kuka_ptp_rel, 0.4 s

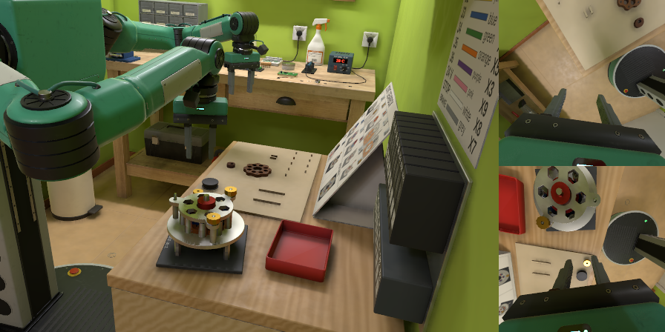R joints 83 31 -79 113 -93 99 -26, 502 -84 160, 0 0 -100, -96 -29 0, 37. L joints 53 75 -41 117 88 -106 -7, 470 429 184, 0 0 -100, -70 -71 0, 60. Torso joints 592. Camera 766 -878 503, -17 90 -41, 98 21 6

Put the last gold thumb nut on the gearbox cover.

R: PTP_REL {A1 0.50, A2 -2.97, A3 -1.78, A4 0.52, A5 -0.11, A6 -1.35, A7 -21.54}
L: PTP_REL {A1 0.05, A2 -0.02, A3 0.02, A4 -0.01, A5 0.03, A6 -0.07, A7 0.01}
